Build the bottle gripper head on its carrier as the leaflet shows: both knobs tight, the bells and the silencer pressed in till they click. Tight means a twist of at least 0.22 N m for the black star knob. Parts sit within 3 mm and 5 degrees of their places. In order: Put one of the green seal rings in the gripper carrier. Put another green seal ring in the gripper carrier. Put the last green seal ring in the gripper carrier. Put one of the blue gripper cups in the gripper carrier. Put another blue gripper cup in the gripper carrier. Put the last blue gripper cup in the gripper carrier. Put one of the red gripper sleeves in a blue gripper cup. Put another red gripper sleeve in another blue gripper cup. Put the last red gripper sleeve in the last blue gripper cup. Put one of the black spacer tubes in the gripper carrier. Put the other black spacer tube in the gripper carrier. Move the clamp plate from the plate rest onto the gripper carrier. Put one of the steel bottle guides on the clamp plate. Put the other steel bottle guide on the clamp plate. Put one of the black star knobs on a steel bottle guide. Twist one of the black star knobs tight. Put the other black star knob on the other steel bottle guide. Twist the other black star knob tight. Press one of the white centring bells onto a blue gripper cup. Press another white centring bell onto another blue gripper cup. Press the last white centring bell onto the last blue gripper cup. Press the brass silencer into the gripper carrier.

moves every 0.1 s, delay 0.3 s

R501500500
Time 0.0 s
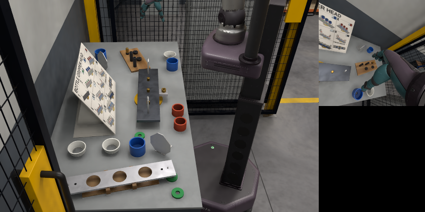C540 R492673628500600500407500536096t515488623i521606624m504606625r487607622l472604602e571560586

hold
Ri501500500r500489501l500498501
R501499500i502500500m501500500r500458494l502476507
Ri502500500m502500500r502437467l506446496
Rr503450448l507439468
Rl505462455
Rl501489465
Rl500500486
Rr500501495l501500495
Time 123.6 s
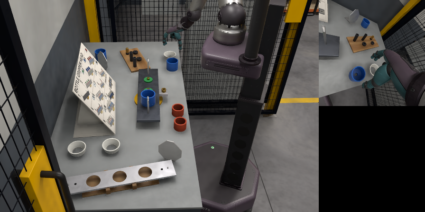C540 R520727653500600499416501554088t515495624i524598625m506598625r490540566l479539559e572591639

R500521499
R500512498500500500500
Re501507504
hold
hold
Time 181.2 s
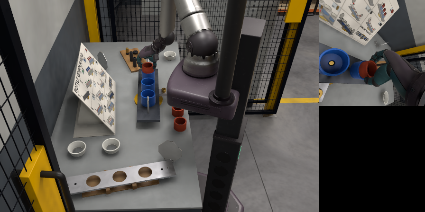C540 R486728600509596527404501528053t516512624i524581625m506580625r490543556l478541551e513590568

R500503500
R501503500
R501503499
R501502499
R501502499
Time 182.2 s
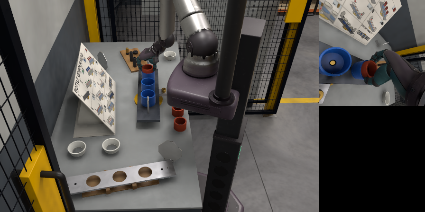C540 R486730600509596527404501528053t516512624i524581625m506580625r490543556l478541551e511593570

R501499499500500500500
hold
hold
hold
hold
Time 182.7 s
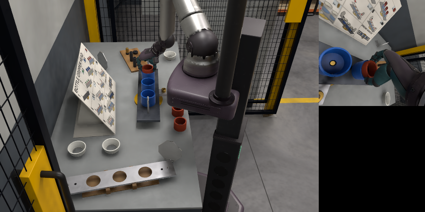C540 R486731600508596527404500528053t515512624i523580625m506580625r490543556l478541551e511593571

hold
R501499499500500499500t500512499i500494500m500495500
Rt500505500i500498500m500498500
Rt500499500i500501500m500501500
R501499499t500497500i500503500m500503500
R501498499t500495500i500505500m500505500
R501497499t500489500i500511500m500511500r500499502l500499503
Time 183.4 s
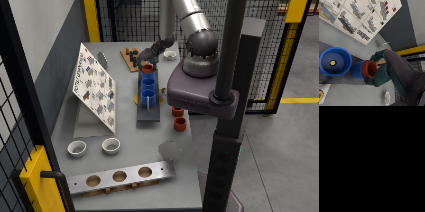C540 R486731600509596527404501528054t515511624i524581625m506580626r490543556l478541551e511593570

Rt500492500r500498506l500499504
Rt500496500i500505500r500497507l500499505
Rm500501500r500498506l500499505
Rr500500504
Rr500500503l500499503
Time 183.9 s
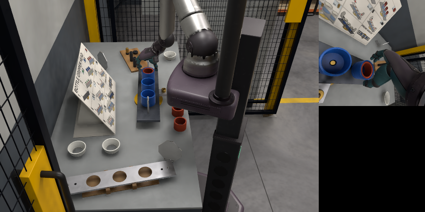C540 R486730599509596527404502528076t515501624i524592625m506592626r490541560l478540554e511592570

hold
R500497500
R500492500
R501484499
R502477497499500500500
R501472491496498501500
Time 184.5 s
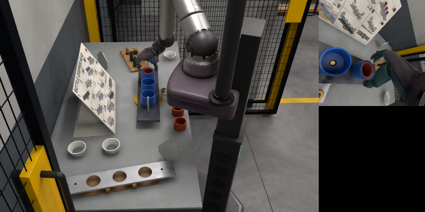C540 R486730600509596527404502528076t515502624i524592626m506592626r490540566l478539560e511592570

R500471483493495502500
R498473477490493503500
R498476475489493504500
R498481478490494503500
R499485481492495503500
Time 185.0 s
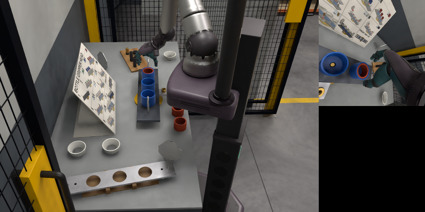C540 R486721597508597523404502526076t515502624i524592626m506592626r490540566l478539560e518584565

R500490487494496502500
hold
hold
hold
R500500499
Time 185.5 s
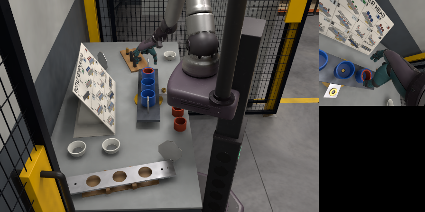C540 R485713588502599511402500518076t515502624i524592626m506592626r490540566l478539560e532578562

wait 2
R500500498
B500499500
R499499497 B499498500
R499499497 B499497500
R498499496 B499497500
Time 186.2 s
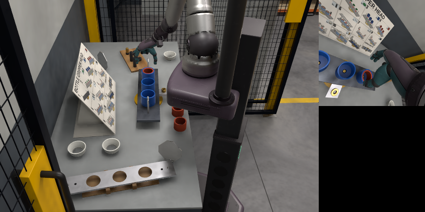C540 R485713587502600510401500517076t515502624i524592626m506592626r490540566l478539560e533578562

R497500496 B498496500
R496500495 B498495500
R496500494 B498494500
R496499493 B498494500
R494499492 B497493500
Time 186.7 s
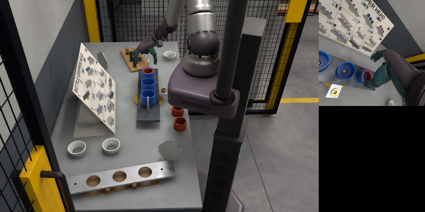C540 R485713587502600510401500517076t515502624i524592626m506592626r490540566l478539560e534578563

R494499492 B497492500
R494500492 B497492500
R493500491 B496491500
R492500490 B496491500
R492499489 B496490500
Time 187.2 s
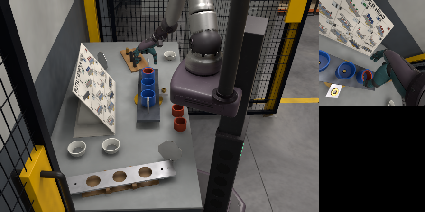C540 R485713587502600510401500517076t515502624i524592626m506592626r490540566l478539560e534578565

R491499489 B496489500
R490499488 B495488500
R490500488 B495488500
R490499487 B495488500
R489499487 B495487501
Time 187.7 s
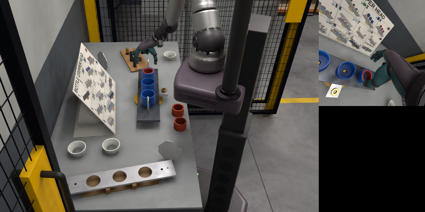C540 R485713587502600510401500517076t515502624i524592626m506592626r490540566l478539560e533577567

R489499486 B495487501
R488500486 B495486500
R488500485 B495486500
R487500485 B494485500
R488499484 B494485500
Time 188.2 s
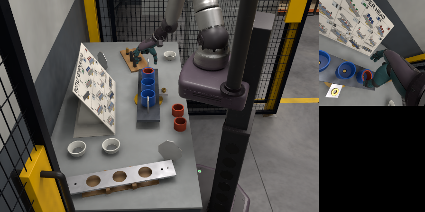C540 R485713587502600510401500517076t515502624i524592626m506592626r490540566l478539560e532576569

R488499484 B494485500
R487499484 B494485500
R486500484 B493484500
R486500483 B493484500
R487499483 B494484500
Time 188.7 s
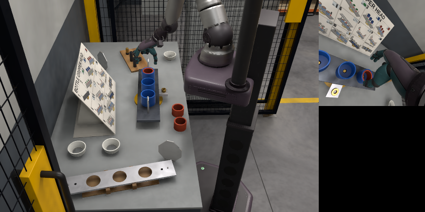C540 R485713587502600510401500517076t515502624i524592626m506592626r490540566l478539560e531576571

R486499483 B494484500
R485499483 B494483500
R486500483 B493483500
R486499483 B493483500
R486499483 B493483500
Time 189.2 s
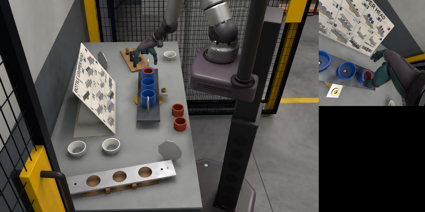C540 R485713587502600510401500517076t515502624i524592626m506592626r490540566l478539560e531576573

R485499483 B494483501
R485500483 B494483501
R486500483 B493484500
R486500483 B493484500
R487499483 B493484500
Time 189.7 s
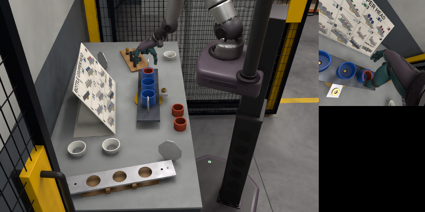C540 R485713587502600510401500517076t515502624i524592626m506592626r490540566l478539560e531576574

R486499483 B494483500
R487499484 B494484500
R487500484 B494484500
R487500484 B494484500
R487499484 B494484500
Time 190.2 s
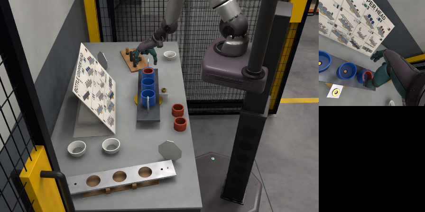C540 R485713586502600510401500517076t515502624i524592626m506592626r490540566l478539560e533576574

R487499485 B494485500
R488499485 B494486500
R488500485 B494486500
R488499486 B495486500
R489499487 B495487500
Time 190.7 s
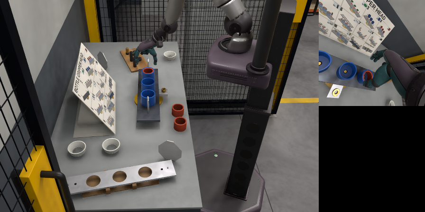C540 R485713586502600510401500517076t515502624i524592626m506592626r490540566l478539560e535576574

R489499488 B495487500
R490499487 B495488500
R490499488 B495488501
R491500489 B496489501
R492500490 B496489500
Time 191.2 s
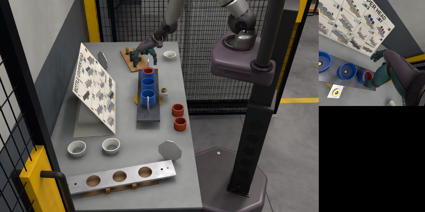C540 R484713586502600510401500517076t515502624i524592626m506592626r490540566l478539560e537577573

R492500490 B496490500
R492499490 B496491500
R493499491 B497491500
R494499492 B497492500
R494499493 B497492500
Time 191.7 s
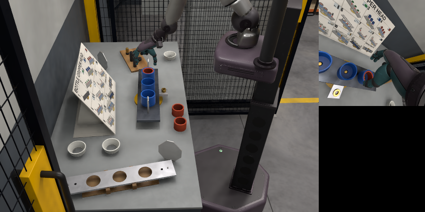C540 R484713585502600510401500516076t515502624i524592626m506592626r490540566l478539560e539578573

R495499493 B497493500
R496499494 B498494500
R496500495 B498495500
R496500496 B498495500
R498499496 B498496500
